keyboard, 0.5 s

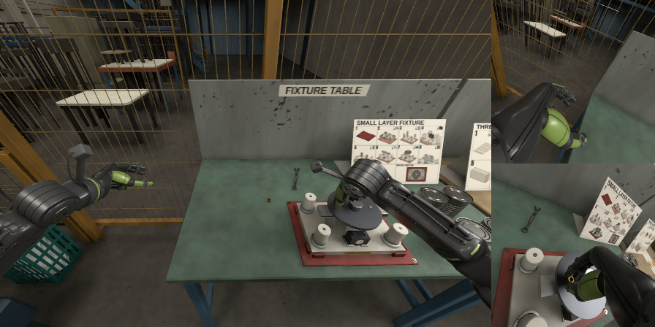R 299 443 381, 0 100 0, 55 -1 83, 4, tips 15 37 124, 25 55 126, 6 56 126, -10 42 56, -22 42 51. L -304 350 408, 61 57 55, 67 0 -74, 63, tips 15 -8 124, 24 -86 126, 6 -86 125, -10 -40 66, -21 -39 59. Base. Camera 584, 0 59 80, 100 0 0

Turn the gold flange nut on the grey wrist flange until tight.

R> d1 s2 q39 z21 thumb 0 -14 1 index 1 12 0 middle 0 11 1 ring 0 -2 6 little 0 -2 5
